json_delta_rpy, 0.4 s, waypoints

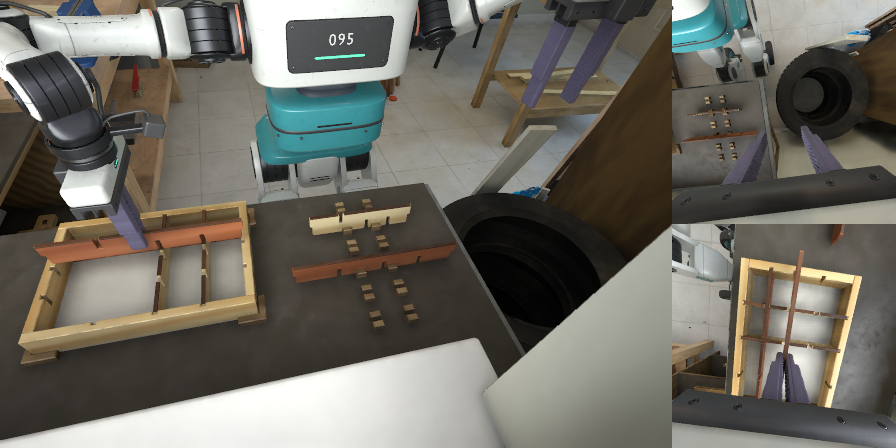R 389 -396 105, 0 1 -100, 100 -4 0, 5. L 403 271 299, 1 0 -100, -1 100 0, 63. Base. Camera 823 -205 576, -63 21 -75, 26 96 5

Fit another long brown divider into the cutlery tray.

{"right": {"position": {"x": -2.4, "y": -5.2, "z": -6.0}, "rotation": {"roll": -0.3, "pitch": 0.2, "yaw": 0.0}, "grip": 0.00}, "left": {"position": {"x": 0.0, "y": 0.2, "z": -0.1}}, "base": {"forward": -0.1, "left": 0.0, "turn_left": 0.0}}
